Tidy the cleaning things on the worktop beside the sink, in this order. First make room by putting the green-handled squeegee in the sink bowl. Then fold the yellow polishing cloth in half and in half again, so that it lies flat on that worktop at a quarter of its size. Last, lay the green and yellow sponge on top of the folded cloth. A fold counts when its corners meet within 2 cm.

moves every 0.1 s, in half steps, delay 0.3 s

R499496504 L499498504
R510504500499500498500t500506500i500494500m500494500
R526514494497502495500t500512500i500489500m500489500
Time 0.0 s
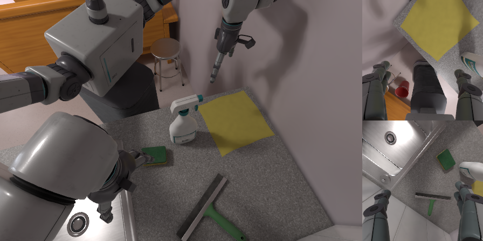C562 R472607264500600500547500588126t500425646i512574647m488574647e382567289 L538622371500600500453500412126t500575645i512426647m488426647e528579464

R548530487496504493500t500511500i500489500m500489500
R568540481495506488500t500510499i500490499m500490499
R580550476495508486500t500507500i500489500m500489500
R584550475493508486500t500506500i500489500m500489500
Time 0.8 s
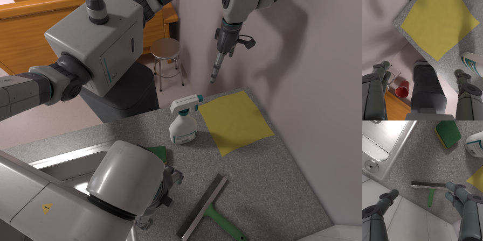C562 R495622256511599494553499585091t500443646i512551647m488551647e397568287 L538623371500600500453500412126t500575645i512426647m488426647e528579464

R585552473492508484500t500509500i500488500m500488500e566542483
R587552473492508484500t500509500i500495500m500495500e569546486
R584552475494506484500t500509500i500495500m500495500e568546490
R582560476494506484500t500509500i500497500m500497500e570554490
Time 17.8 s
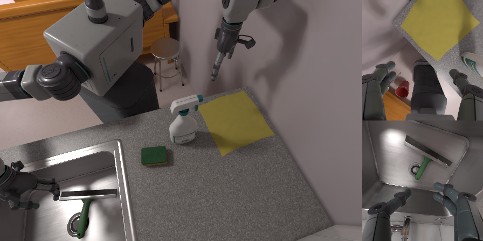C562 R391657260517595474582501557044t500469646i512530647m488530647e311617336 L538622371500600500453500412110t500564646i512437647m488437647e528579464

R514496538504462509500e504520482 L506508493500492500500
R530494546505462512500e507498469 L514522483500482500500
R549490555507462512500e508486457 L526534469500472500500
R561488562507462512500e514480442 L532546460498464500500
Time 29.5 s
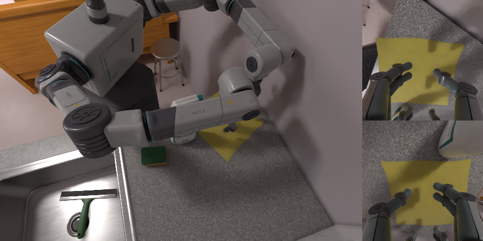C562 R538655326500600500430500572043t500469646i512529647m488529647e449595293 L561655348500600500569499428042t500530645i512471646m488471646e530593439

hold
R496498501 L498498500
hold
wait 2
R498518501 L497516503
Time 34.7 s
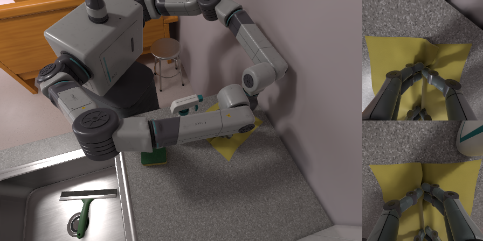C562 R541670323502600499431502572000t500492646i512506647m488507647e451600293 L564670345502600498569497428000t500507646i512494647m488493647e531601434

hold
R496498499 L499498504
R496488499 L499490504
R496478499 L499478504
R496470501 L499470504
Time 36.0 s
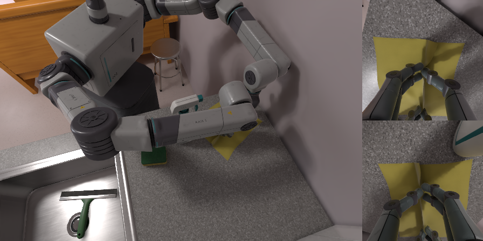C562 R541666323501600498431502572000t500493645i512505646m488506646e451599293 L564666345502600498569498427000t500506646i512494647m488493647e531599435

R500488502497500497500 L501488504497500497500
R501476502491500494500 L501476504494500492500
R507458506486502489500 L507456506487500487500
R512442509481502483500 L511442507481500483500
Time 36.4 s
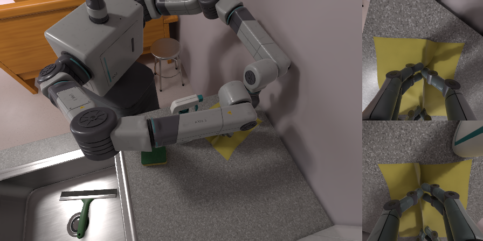C562 R541666323502600498431502572000t500493645i512505646m488506646e451599293 L563666345502600498569498427000t500506646i512494647m488493647e530599435

R522430511478502478500 L522430509478502480500
R528426513476502478500 L529426509476502478500
R530430511476502478500 L533428510476502478500
R529436509480502481500 L531436509480502481500
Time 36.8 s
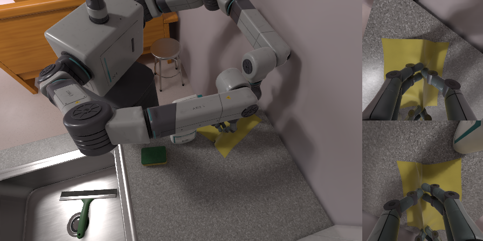C562 R544655324513598486433519571000t500493645i512505646m488505646e449591295 L566655345513598486567481428000t500506646i512494647m488493647e531592444

R523450508485502486500 L525450506485502486500
R515466506490502491500 L518466504490502491500
R506484501495500495500 L508484502
L502492500499500498500
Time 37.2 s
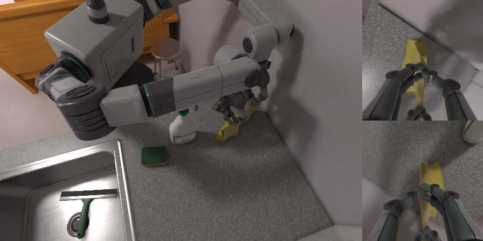C562 R550643325525593473437537569000t500493645i512505646m488505646e450585300 L573643346525593473563463431000t500506646i512494647m488493647e531588452

hold
hold
hold
R498498501 L497498503
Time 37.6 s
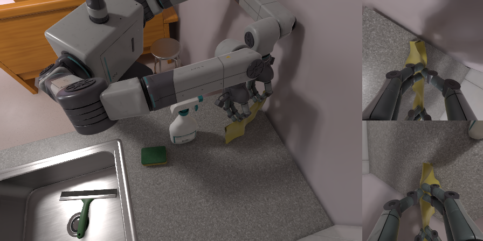C562 R552640326527591470439541568000t500493645i512505646m488505646e450583302 L575640346527591470561459432000t500506646i512494647m488493647e531587455

R498498501
hold
hold
hold
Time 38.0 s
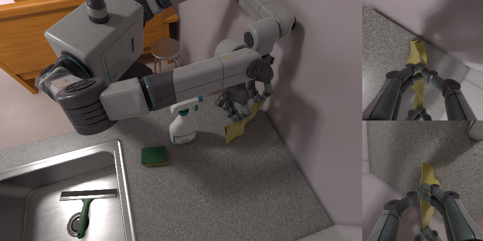C562 R552640326527591470439541568000t500493645i512505646m488505646e450582302 L575640346528591470561459432000t500506646i512494647m488493647e531587455

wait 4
R485494513495500497500 L485494513495500497500
R473492528490502491500 L471494528489500493500e500488543
R461496544488502489500e487470511 L459496544488500491500
R455506549490500491500e489476510 L453504549490500489500
R455520549493500494500 L453520549
R456534545 L456534545
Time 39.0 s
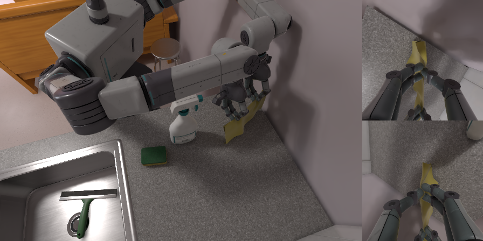C562 R549640329530589466441546566000t500493645i512505646m488505646e448579303 L571640350530589466560454434000t500506646i512494647m488493647e531584464

R459542542 L459544542
R459548542 L459546542
R462550538 L462548538500500500500
R464554539 L462552538
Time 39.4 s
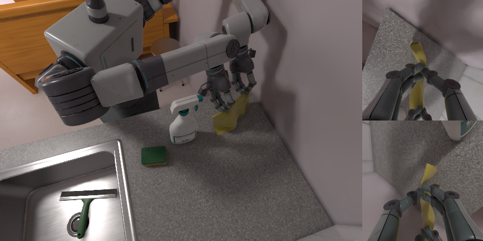C562 R540645339534586462443551564000t500493645i512505647m488505646e447576304 L563645359534586463558450436000t500506646i512494647m488493647e530583475

R467556535 L465556535e503514521
R470554532 L470554532e502510517
R471550526 L473550526e503510513
R476540523 L476540523e502508509
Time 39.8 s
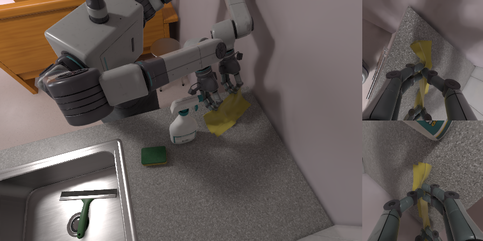C562 R533656347534586462442551564000t500493645i512505646m488505646e450578305 L555656367534586463558450436000t500506646i512494647m488493647e530586482

R484528517 L482528516
R489516510 L487516509
R493504503 L493506503
L496500501
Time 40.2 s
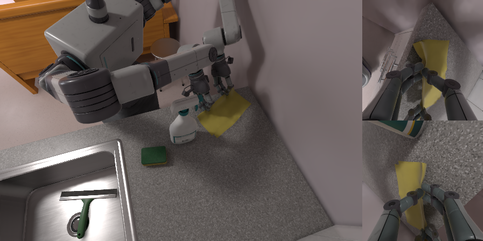C562 R528666352533586462442551564000t500493645i512505646m488505646e453580307 L550666373534586463558450436000t500506646i512494647m488493647e530587484

R496498499
hold
hold
hold
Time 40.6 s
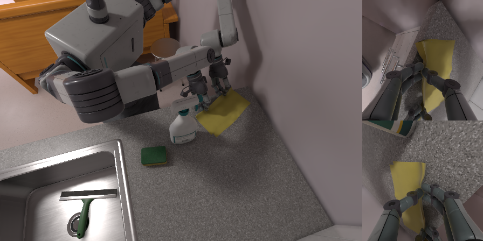C562 R527668353533586462442551564000t500493645i512505646m488505646e453580307 L550668374534587463558450436000t500506646i512494647m488493647e530587485

hold
R497498497 L497496497
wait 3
R503482495 L503484495
R510468486502498500500 L510470486
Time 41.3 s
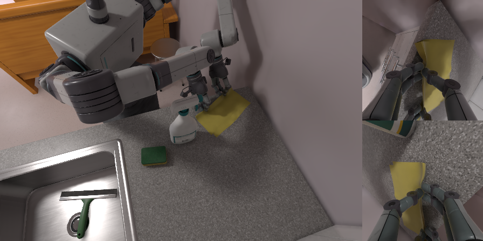C562 R527668353533586462442550564000t500493645i512505646m488505646e453580307 L550668373534587463558450436000t500506646i512494647m488493647e530587484

R518452476e484492488 L518454476
R526444469e485486494 L524446469
R532438462e487492493 L532440462
R534440459 L534440459
R537444455502500500500 L537444455501500502500
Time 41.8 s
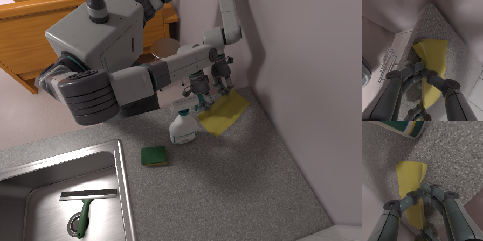C562 R530661349533587463442550564000t500493645i512505646m488505646e450578305 L553661370534587463558450436000t500506646i512494647m488493647e530586482

R540446454503500503500 L540446454503500503500
R538456453505500505500 L537454455505500503500
R534464459505500503500 L534462459505500503500
R526474469 L526474469
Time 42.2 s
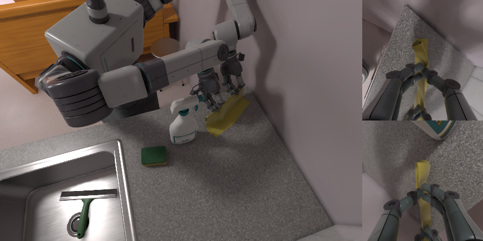C562 R538650341533587464441549565000t500493645i512505646m488505646e448578303 L561650361532587464559451435000t500506646i512494647m488493647e531584474

R515482479 L517482479
R507492489 L506490491
L500494498
hold
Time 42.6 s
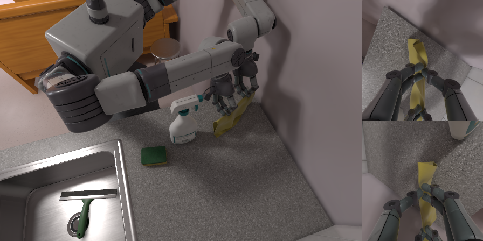C562 R545644333531589467440545566000t500493645i512505646m488505646e448579302 L567644354530589467560455434000t500506646i512494647m488493647e531585466

hold
hold
R498496501
hold
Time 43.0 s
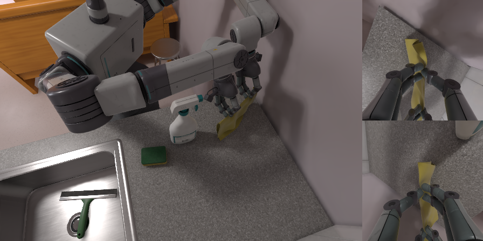C562 R545643332531589467440546566000t500493645i512505646m488505646e448580302 L568643353531589466560454434000t500506646i512494647m488493647e531585465

hold
hold
hold
hold
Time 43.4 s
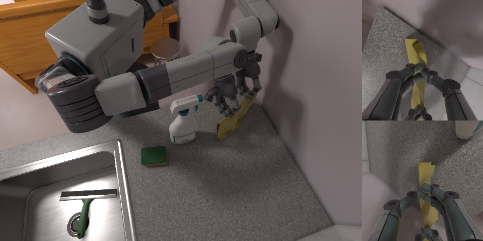C562 R545643332531589466440546566000t500493645i512505646m488505646e448580302 L568643353531589466560454434000t500506646i512494647m488493647e531585465

hold
hold
hold
R490504508498500500500 L492502508498502500500e498496508
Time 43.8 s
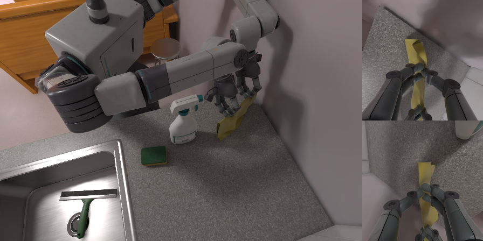C562 R545643332531589466440546566000t500493645i512505646m488505646e448580302 L568643353531589466560454434000t500506646i512494647m488493647e531585465

R482510516497500497500 L484510517495502497500e499498520
R473520526495502497500 L472520530495500495500
R469530534495502497500 L464532539495500495500
R466538537497500497500 L464538541497500497500
R465544537 L464544541
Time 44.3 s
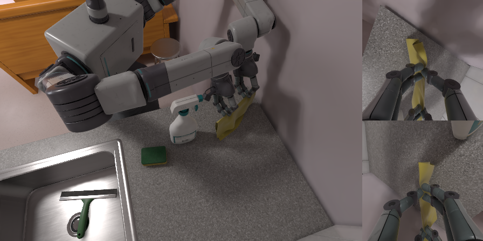C562 R543645334532588465441547565000t500493645i512505646m488505646e448579302 L566645355532588464559452435000t500506646i512494647m488493647e531584468

R467546533 L465544535
R468548531e514508510 L465548533
R470546530e515504514 L470546530
R473542528e516508512 L473542528
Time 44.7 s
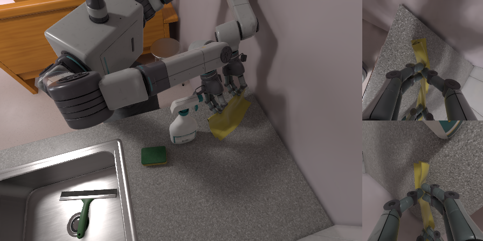C562 R537653342533587463442550564000t500493645i512505646m488505646e448579303 L559653363533586462558450436000t500506646i512494647m488493647e531585476

R476534523 L478534524
R482526514 L484526515
R490512506 L490510506
hold
